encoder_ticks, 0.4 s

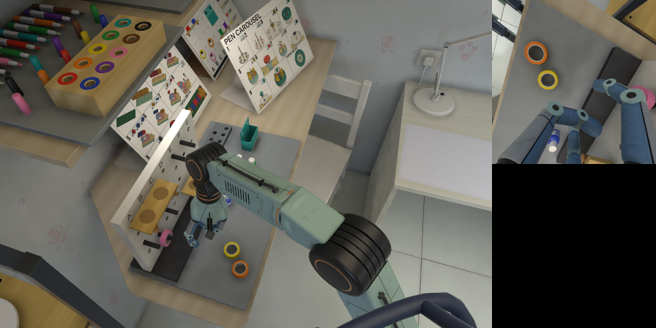R joints 10 14 77 14 81 -21, 497 -34 93, -2 20 -98, 99 14 0, 58, tips 0 29 102, 35 21 147, -35 20 147. Torso joints 117. Camera 155 264 938, 36 -51 -78, -84 -53 -4
2165,2209,2927,2204,2964,1810,58,0,29,102,35,21,147,-35,20,147,117

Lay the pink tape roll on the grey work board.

2216,2197,2958,2393,2879,1744,58,0,29,102,35,21,147,-35,20,147,117
